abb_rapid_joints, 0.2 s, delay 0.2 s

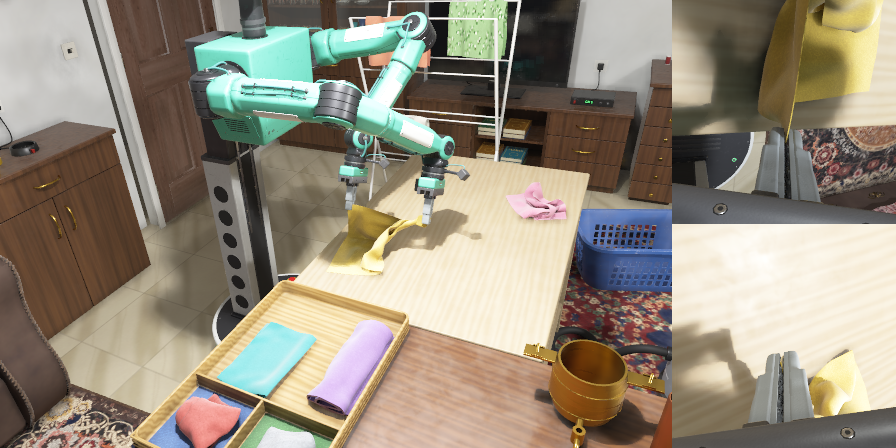R joints 93 4 -125 74 -86 80 -113, 633 -75 895, 1 -41 -91, 1 -91 41, 2. L joints 102 4 -133 118 59 -27 130, 387 -78 892, 1 -41 -91, 1 -91 41, 2. Torso joints 707. Base. Camera 1076 -1330 1668, -44 74 -51, 88 47 -7
T_ROB_R: MoveAbsJ [93.4,4.4,-125.1,73.6,-86.4,80.1,-112.9], vmax, fine, tool0;
T_ROB_R: g_MoveTo 1.8;
T_ROB_L: MoveAbsJ [102.3,4.1,-133.1,117.5,59.4,-26.6,130.1], vmax, fine, tool0;
T_ROB_L: g_MoveTo 1.7;
Set_torso [706.5];
Set_base [0.0,0.0,0.0];

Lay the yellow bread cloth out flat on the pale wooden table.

T_ROB_R: MoveAbsJ [88.0,-3.9,-126.3,63.7,-86.8,82.3,-112.7], vmax, fine, tool0;
T_ROB_R: g_MoveTo 0.0;
T_ROB_L: MoveAbsJ [94.5,13.5,-135.0,118.8,45.8,-26.1,130.6], vmax, fine, tool0;
T_ROB_L: g_MoveTo 0.0;
Set_torso [707.8];
